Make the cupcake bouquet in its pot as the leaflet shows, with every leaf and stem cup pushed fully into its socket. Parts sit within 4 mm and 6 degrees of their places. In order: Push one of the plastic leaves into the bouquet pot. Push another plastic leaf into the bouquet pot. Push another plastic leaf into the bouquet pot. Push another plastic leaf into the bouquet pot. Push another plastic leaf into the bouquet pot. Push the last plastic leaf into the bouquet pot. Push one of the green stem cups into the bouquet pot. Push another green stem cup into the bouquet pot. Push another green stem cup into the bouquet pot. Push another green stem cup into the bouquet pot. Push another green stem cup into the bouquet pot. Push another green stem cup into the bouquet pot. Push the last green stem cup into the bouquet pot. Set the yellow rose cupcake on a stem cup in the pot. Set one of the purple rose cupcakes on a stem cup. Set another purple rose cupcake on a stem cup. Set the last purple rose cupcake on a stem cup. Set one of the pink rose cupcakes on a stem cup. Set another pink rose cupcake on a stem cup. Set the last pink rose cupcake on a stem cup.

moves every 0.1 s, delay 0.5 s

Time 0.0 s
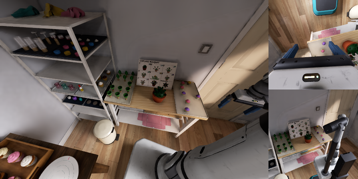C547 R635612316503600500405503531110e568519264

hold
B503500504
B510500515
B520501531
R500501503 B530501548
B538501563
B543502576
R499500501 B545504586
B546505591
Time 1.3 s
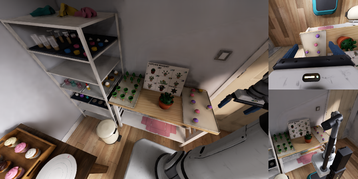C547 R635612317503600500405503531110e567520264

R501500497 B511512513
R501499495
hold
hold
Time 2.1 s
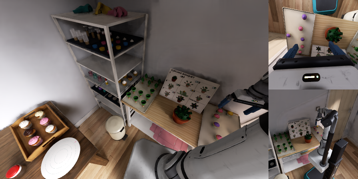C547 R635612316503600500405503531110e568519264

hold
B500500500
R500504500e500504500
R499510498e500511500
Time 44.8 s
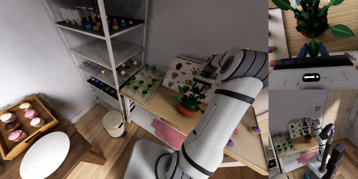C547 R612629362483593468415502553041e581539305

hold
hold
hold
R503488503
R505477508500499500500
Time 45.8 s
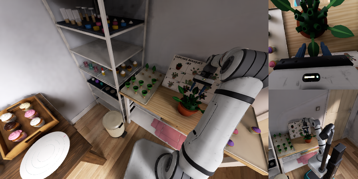C547 R612627362482593468415502553052e581539305

R476500526503471494500
R475501526502471494500
R475501527502471493500
R474502528502471493500
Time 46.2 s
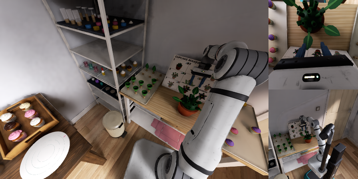C547 R609618371494595469406505534052e576539307

R474502528501471494500
R474503528500471494500
R473503528500471493500
R473503528499471493500
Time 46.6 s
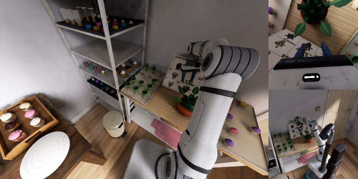C547 R598617381516596476401514491056e566538310

R473503528499472493500
R473504528499472493500
R474505528499471492500
R475504529498471492500
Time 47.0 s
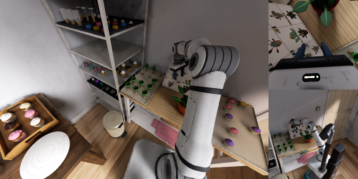C547 R585619394535593490420524446056e555540313

R475504529497472491500
R475505529498472491500
R475506529498472491500
R477506528497472491500
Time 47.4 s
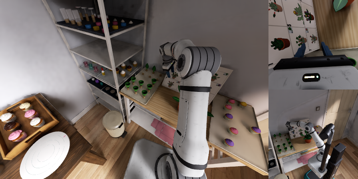C547 R575620404545589504448530420056e549541316

R478507529497472490500
R479507529497472489500
R480508529497473489500
R483510529497473489500
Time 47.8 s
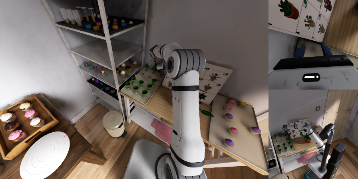C547 R563623418551583524496530405056e541546320

R485511529497473489500
R489513529498473488500
R493516529498474488500
R500520529498480491500
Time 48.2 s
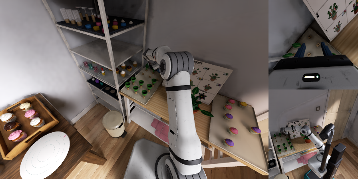C547 R554625429550577539535524409056e537549323

R505521527499486494500
R508520521500492496500
R509514514
R506507507
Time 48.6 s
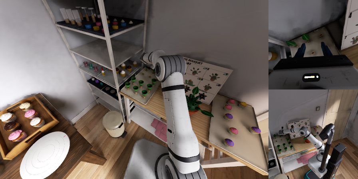C547 R548630442544571555571510430056e535554327

hold
hold
hold
R500500500
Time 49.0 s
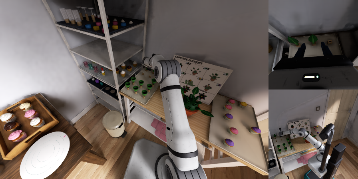C547 R549639453538568563585500448056e536563334

R502504503
R506510510
R509514514
R509514513
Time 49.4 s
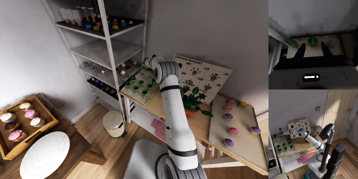C547 R550641455538567563586500448056e537565335

R507509509500500500460
R504505505500500501460
R502503502500500501460
R501500500501500500460
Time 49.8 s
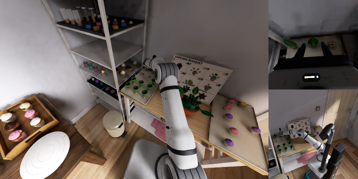C547 R552644458538567563586500448056e537568337

R500499500500500499460
R499499500500500500490
R499500500500500500490
R500500499500500500490
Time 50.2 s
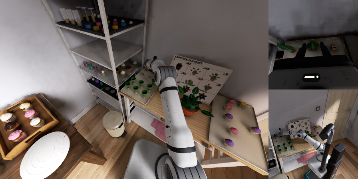C547 R554648461538568563585501448042e539574340

hold
hold
hold
hold
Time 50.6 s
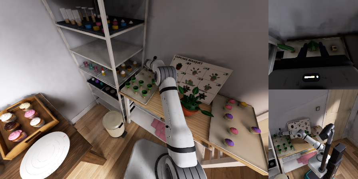C547 R554648461538567563585501448041e539574340

R500489500
R500478499
R501466498
R504461494499501501500
R511456484498505505500
R519455472496508509500
R526460462495510511500
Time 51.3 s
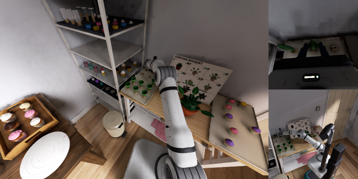C547 R554645461538567563585501448041e539572339

R531470456494512512500
R533478452493512513500
R534483451493511513500
R535487450493511512500
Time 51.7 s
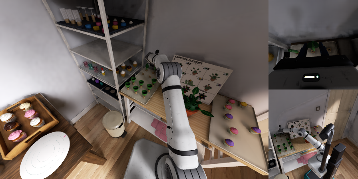C547 R557627456537570560583504444041e542560332

R535490449494511512500
R535494448494511512500
R536496447494511511500
R536498448493511511500
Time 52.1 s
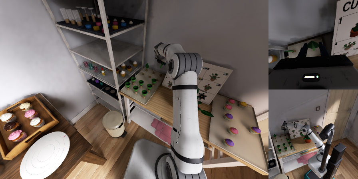C547 R569616440533580550573512432041e548548323

R536500449494511512500
R535501448494511512500
R534502447494511511500
R534503448494511511500
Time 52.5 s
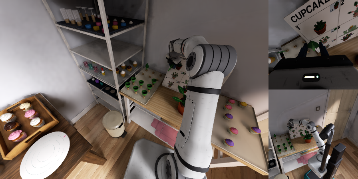C547 R586611416524590536557517419041e558535307

R534505448494511511500
R534506448494511511500
R533506447494511511500
R532507448494511512500
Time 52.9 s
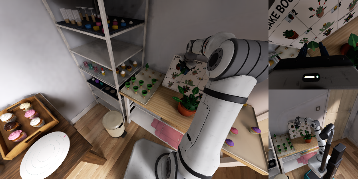C547 R602611394513596525540518410041e565529296

R531509448493511512500
R530513449493511513500
R526516451494511512500
R517518458495509510500
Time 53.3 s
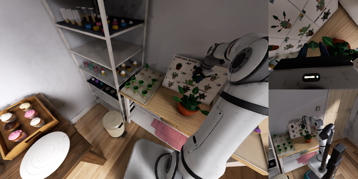C547 R617613372500599516521516404041e572527288

R507518468496506507500
R497513483497503503500
R492508495
R491504500
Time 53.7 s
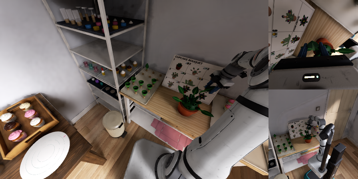C547 R631618350483598508502509400041e581528284

R495503501
R498502501
R498501500
hold
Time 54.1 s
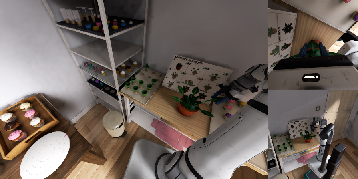C547 R633624339475597505494503400041e584529282

hold
hold
R498501501
R497502501500500501500
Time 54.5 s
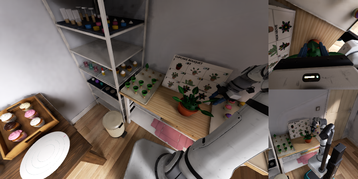C547 R631625339476597505494503400041e583528282

R496502501
R496503500
R494503500
R493503500
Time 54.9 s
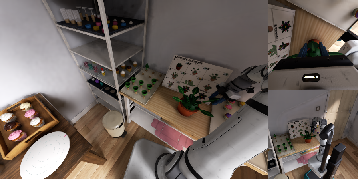C547 R630626339476597505494503400041e583528282

R495502500
hold
hold
R496501501
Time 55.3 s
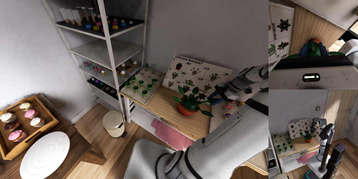C547 R629627339475597505494503400041e583528282

R493503501
R493504500
R495503500
R496502500
R496501500500500500514
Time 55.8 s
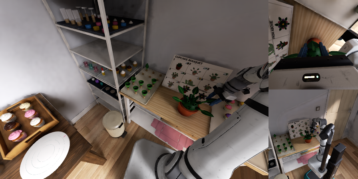C547 R627627339475597505494503400041e582528282

R498500500500500500511
hold
hold
hold
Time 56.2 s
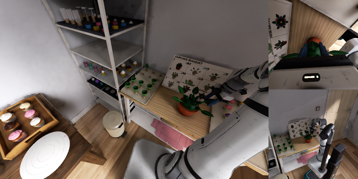C547 R624629339475597505494503400041e581527282

R500500500
hold
hold
R502489500
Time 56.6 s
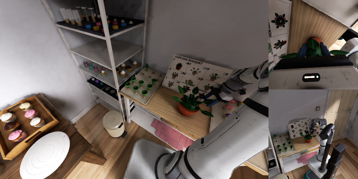C547 R623629339475597505494503400052e581527282

R504477502500500499500
R498470511502497496500
R487471524504494492504
R475477537507491488500
R468486544508488485500
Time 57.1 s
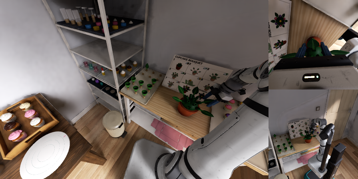C547 R623629339475597505494503400052e580527282

R465493547509487484500
R463497548509487484500
R463499548508488485500
R463501548508489486500
